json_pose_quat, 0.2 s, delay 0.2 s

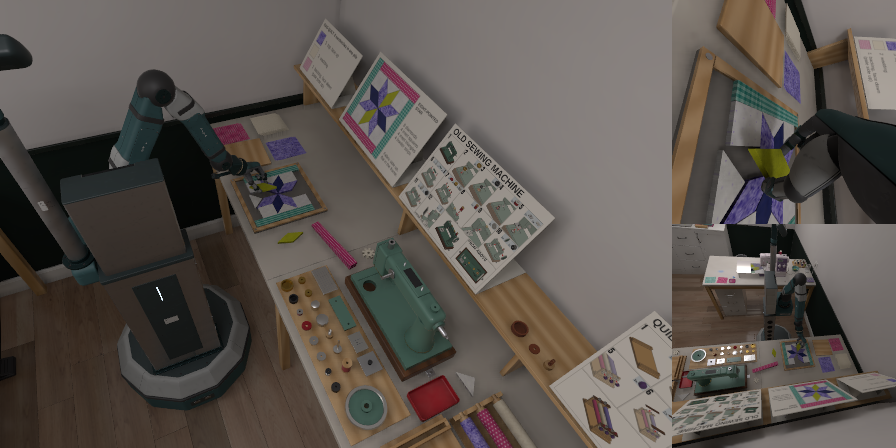R 150 -455 63, -35 -36 -87, 72 -69 0, 23, tips 15 20 125, 15 73 126, 7 44 68. Base. Camera -1041 -127 1247, 57 -32 -75, -42 -90 7
{"arm": {"position": [0.150, -0.455, 0.063], "rotation": [0.101, 0.888, 0.380, -0.238], "gripper": 0.023, "thumb": [0.015, 0.020, 0.125], "index": [0.015, 0.073, 0.126], "middle": [0.007, 0.044, 0.068]}, "base": [0.000, 0.000, 0.000]}

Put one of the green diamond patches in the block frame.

{"arm": {"position": [0.151, -0.456, 0.039], "rotation": [0.102, 0.888, 0.380, -0.238], "gripper": 0.008, "thumb": [0.015, 0.025, 0.124], "index": [0.015, 0.068, 0.125], "middle": [0.006, 0.044, 0.068]}}
